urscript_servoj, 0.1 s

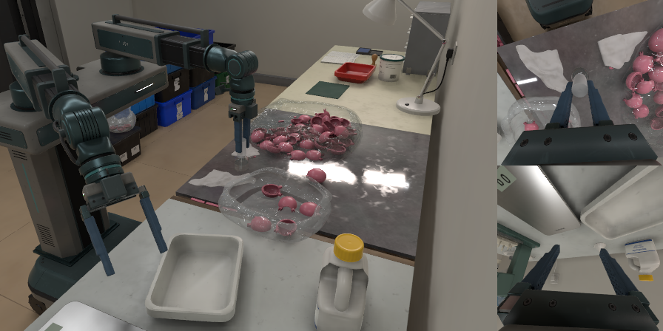R joints 30 58 51 0 -47 0, 631 -508 144, 59 -34 -73, 51 86 1, 80. L joints -14 88 45 0 -90 4, 568 44 79, -1 0 -100, 16 99 0, 27. Torso joints 579. Camera 1004 -882 602, -36 79 -50, 91 41 0
servoj([0.5282, 0.058, 0.051, 0.0041, -0.8160, 0.0027]) # right
rq_move(0) # right
servoj([-0.2383, 0.088, 0.045, -0.0009, -1.5754, 0.0771]) # left
rq_move(169) # left
set_torso([0.579])

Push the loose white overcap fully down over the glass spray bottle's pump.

servoj([0.5271, 0.058, 0.051, 0.0030, -0.8158, 0.0044]) # right
rq_move(255) # left
set_torso([0.574])
